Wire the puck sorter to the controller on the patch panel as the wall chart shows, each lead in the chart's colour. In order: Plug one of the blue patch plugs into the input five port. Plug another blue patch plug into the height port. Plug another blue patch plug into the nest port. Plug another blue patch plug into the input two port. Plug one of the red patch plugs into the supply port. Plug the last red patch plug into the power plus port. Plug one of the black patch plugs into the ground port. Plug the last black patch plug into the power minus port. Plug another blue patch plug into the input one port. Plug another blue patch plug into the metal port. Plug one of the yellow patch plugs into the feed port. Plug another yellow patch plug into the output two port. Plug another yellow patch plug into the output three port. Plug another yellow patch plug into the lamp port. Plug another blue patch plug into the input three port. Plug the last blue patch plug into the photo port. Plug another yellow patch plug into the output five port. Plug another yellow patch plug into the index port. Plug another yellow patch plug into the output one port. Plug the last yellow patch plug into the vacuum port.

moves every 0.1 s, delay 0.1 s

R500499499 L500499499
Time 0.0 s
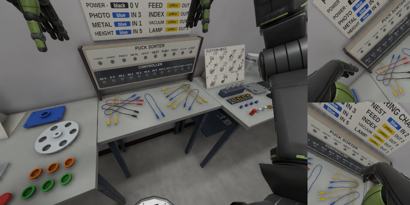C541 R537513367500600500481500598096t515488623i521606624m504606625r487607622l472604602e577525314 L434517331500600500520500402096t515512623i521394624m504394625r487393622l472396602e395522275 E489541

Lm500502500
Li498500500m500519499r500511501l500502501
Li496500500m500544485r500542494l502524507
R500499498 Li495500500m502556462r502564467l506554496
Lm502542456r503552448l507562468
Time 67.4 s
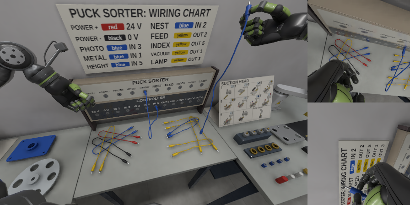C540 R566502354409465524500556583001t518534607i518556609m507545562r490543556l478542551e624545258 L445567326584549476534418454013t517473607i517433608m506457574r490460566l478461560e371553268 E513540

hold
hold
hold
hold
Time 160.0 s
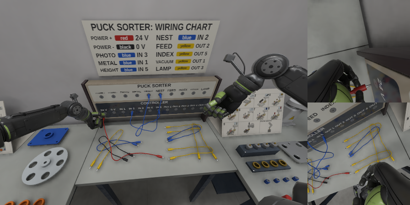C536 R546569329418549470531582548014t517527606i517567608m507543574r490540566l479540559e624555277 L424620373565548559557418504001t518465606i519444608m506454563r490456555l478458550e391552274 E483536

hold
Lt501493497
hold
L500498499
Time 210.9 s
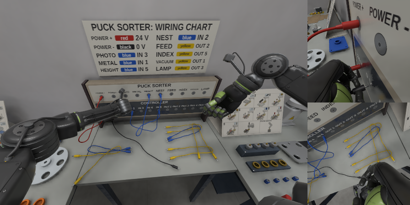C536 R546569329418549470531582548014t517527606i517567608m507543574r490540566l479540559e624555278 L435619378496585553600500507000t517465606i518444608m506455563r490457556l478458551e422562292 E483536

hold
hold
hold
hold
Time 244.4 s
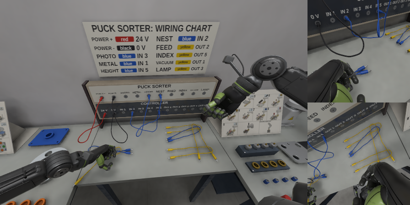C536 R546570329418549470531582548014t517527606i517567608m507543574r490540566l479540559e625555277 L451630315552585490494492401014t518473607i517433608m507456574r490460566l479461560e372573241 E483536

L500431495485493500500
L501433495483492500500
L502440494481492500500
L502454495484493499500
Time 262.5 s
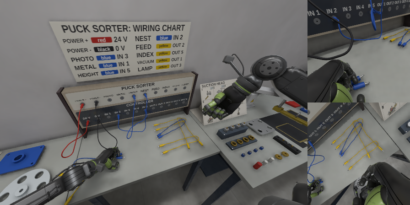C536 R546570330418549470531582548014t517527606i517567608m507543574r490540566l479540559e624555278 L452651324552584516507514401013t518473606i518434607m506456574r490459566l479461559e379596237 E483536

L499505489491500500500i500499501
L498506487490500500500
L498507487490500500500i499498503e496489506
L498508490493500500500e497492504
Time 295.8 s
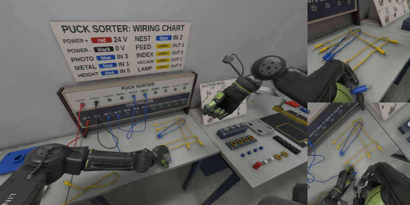C536 R546570330418549470531582548014t517527606i517567608m507543574r490540566l479540559e624555278 L519652326551586492483501402008t517469606i518437608m506457574r490460565l479461560e421583288 E483536

Lt500499500i501505500
Lt500498500i501505500
Lt500497500i500505500
Lt500496500i500505500
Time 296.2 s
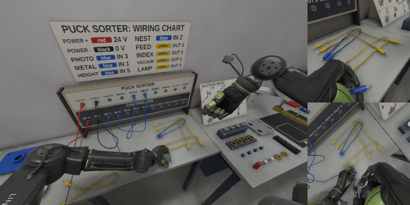C536 R546570330418549470531582548014t517527606i517567608m507543574r490540566l479540559e624555278 L519652326551586492483501402002t517467606i519443608m506457574r490460565l479461560e421583288 E483536

Li500505499
Lt501498499i501504498
Lt501491495i502510494m500500498r500499498l500500498
Lt502485490i503515489m500500497r500500497
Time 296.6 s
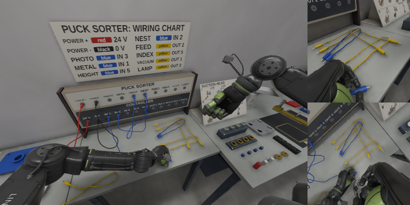C536 R546570330418549470531582548014t517527606i517567608m507543574r490540566l479540559e624555278 L519652326551586492483501402001t518467607i519444609m506457573r490460565l479461559e421583288 E483536

Lt502483489i504516488m500500497l501500497
Lt502481489i504518488m500500497r500500497
Lm500500497r500500497l501499497
L499503497m500500497
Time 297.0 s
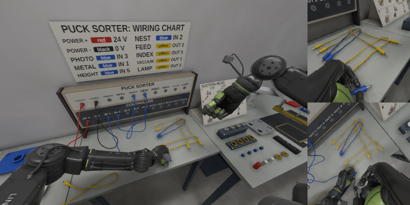C536 R546570330418549470531582548014t517527606i517567608m507543574r490540566l479540559e624555278 L519652326551586492482501402001t518466607i519444609m506457569r490460561l479460556e421583288 E483536

L499501497m500500497r500499497l500500498
L499498497m501500497r500499497l500500498
L499493497
L499486498500500499500t502483490i504516489m500499497r500499498l500499498
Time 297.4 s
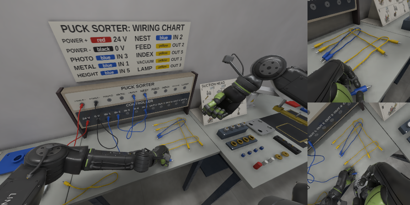C536 R546570329418549470531582548014t517527606i517567608m507543574r490540566l479540559e624555277 L519651325551585490482500402001t518466607i519444609m507457565r490460558l478460553e421582288 E483536

L499482499t501487492i503512492r500499498l500499498
L499487499t501491494i502509494l500499498
Lm500499499r500499499
Lr500498499l500499499
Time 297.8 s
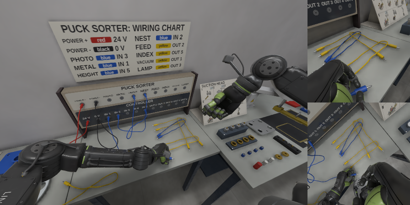C536 R546570329418549470531582548014t517527606i517567608m507543574r490540566l479540559e624555277 L519647325552585491482500402002t518466607i519444609m506456563r490459556l478459551e420579288 E483536

hold
L500499499
L500505499
L500511499e503506499
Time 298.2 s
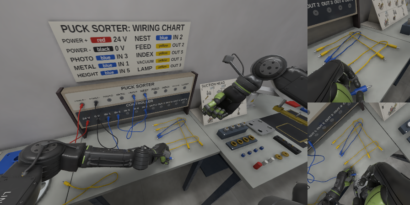C536 R546570329418549470531582548014t517527606i517567608m507543574r490540566l479540559e624555277 L519649325552585490482500402002t518466607i519444609m506455563r490457556l478458551e420580288 E483536

L499514499e505508499
L499513499t500493496i501507496
L498508499t500498499i500503499
L499502499t500501500i500499500
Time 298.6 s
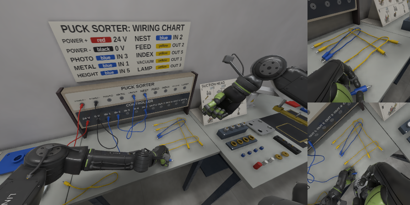C536 R546570329418549470531582548014t517527606i517567608m507543574r490540566l479540559e624555277 L519653325552585491482500402002t518466607i519444609m506455563r490457556l478458551e421583288 E483536

Lt500504501i500496500
Lt500506501i500494500
Lt498510499i498485499m500501505r500502504l501502503
Lt499508500i499489499m500501506l501503505
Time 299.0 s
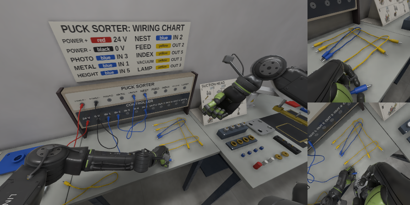C536 R546570329418549470531582548014t517527606i517567608m507543574r490540566l479540559e624555277 L519653325552585491482500402011t518472607i518438608m506455563r490457556l478458551e421583287 E483536

Li499493499m500500507r500502507l501502506
L499498498t500501500m500500506r500501505
L499494499m500500505r500500504l500500504
L498488499t500498499m500501504r500500504
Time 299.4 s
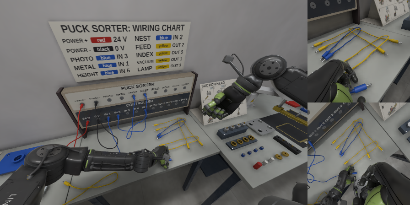C536 R546570329418549470531582548014t517527606i517567608m507543574r490540566l479540559e624555277 L519653325552585491482500402019t517477607i517430607m506456572r490460563l479461557e421583288 E483536

L493481498t500496499i500503499m500500502r500500502
L489478498t500497500i500502500r500500502
L488481498t500495499i501505499m500500499r500500499
L490486498t500499501i500501501m500500501r500500501e492485501
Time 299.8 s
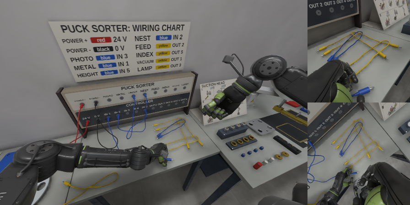C536 R546570329418549470531582548014t517527606i517567608m507543574r490540566l479540559e624555277 L516645325552585491483500402014t517473606i517433607m506456574r490460566l478461559e416577288 E483536

L494492498t500497499i501504499m500500499r500500499
Lt500501501i500499501m500500501r500500501
Lt500501500
Li499498501
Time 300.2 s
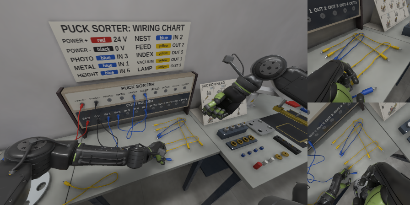C536 R546570329418549470531582548014t517527606i517567608m507543574r490540566l479540559e624555277 L514643325552585491482500402013t517473606i518434608m506457574r490460566l478461559e415575288 E483536

L500499499
L502503499500499500500
L506508499
L510514499500498500500
L512517499
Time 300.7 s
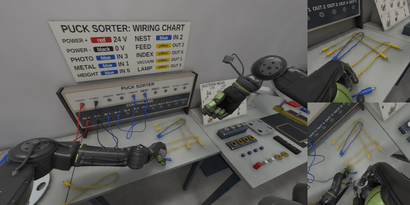C536 R546570329418549470531582548014t517527606i517567608m507543574r490540566l479540559e624555277 L516646325552585491483500401013t517473606i517433608m506457574r490460566l478461559e418579288 E483536

L509517498
L505514498501499500500
L501510498
L500506499
